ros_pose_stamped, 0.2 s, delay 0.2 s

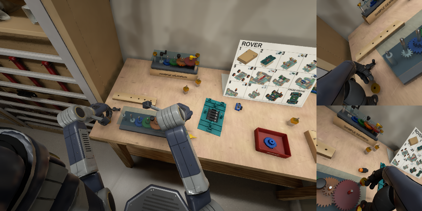R 436 6 102, 0 0 -100, 95 -30 0, 34, tips 15 22 124, 24 71 126, 6 72 125, -10 40 66, -21 39 60. L 412 346 33, 0 0 -100, -100 1 0, 34, tips 15 -23 125, 24 -71 125, 6 -72 126, -10 -40 66, -21 -39 60. Base. Head 12 55. Camera 103 16 685, 56 12 -82, 21 -98 0
right_pose: {position: {x: 0.4363, y: 0.0061, z: 0.1025}, orientation: {x: 0.806, y: 0.593, z: -0.001, w: 0.002}}
right_gripper: {position: 0.0339}
right_thumb: {thumb_x: 0.0150, thumb_y: 0.0224, thumb_z: 0.1244}
right_index: {index_x: 0.0241, index_y: 0.0711, index_z: 0.1258}
right_middle: {middle_x: 0.0065, middle_y: 0.0716, middle_z: 0.1252}
right_ring: {ring_x: -0.0099, ring_y: 0.0404, ring_z: 0.0662}
right_little: {little_x: -0.0213, little_y: 0.0394, little_z: 0.0598}
left_pose: {position: {x: 0.4119, y: 0.3459, z: 0.0332}, orientation: {x: -0.705, y: 0.710, z: 0.001, w: 0.002}}
left_gripper: {position: 0.0337}
left_thumb: {thumb_x: 0.0150, thumb_y: -0.0226, thumb_z: 0.1247}
left_index: {index_x: 0.0242, index_y: -0.0712, index_z: 0.1253}
left_middle: {middle_x: 0.0060, middle_y: -0.0715, middle_z: 0.1255}
left_ring: {ring_x: -0.0095, ring_y: -0.0399, ring_z: 0.0657}
left_little: {little_x: -0.0215, little_y: -0.0387, little_z: 0.0600}
base: {forward: 0.0000, left: 0.0000, turn_left: 0.000}
head: {pan: 0.209, tilt: 0.961}

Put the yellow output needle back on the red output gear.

right_pose: {position: {x: 0.4474, y: 0.0057, z: 0.1024}, orientation: {x: 0.720, y: 0.694, z: 0.001, w: 0.004}}
right_gripper: {position: 0.0344}
right_thumb: {thumb_x: 0.0155, thumb_y: 0.0220, thumb_z: 0.1241}
right_index: {index_x: 0.0241, index_y: 0.0706, index_z: 0.1252}
right_middle: {middle_x: 0.0064, middle_y: 0.0719, middle_z: 0.1251}
right_ring: {ring_x: -0.0099, ring_y: 0.0404, ring_z: 0.0663}
right_little: {little_x: -0.0211, little_y: 0.0396, little_z: 0.0590}
left_pose: {position: {x: 0.4120, y: 0.3460, z: 0.0331}, orientation: {x: -0.705, y: 0.710, z: 0.001, w: 0.002}}
left_gripper: {position: 0.0339}
left_thumb: {thumb_x: 0.0151, thumb_y: -0.0227, thumb_z: 0.1247}
left_index: {index_x: 0.0242, index_y: -0.0713, index_z: 0.1253}
left_middle: {middle_x: 0.0060, middle_y: -0.0713, middle_z: 0.1257}
left_ring: {ring_x: -0.0096, ring_y: -0.0400, ring_z: 0.0658}
left_little: {little_x: -0.0213, little_y: -0.0386, little_z: 0.0600}
base: {forward: 0.0001, left: 0.0000, turn_left: 0.000}
head: {pan: 0.208, tilt: 0.959}
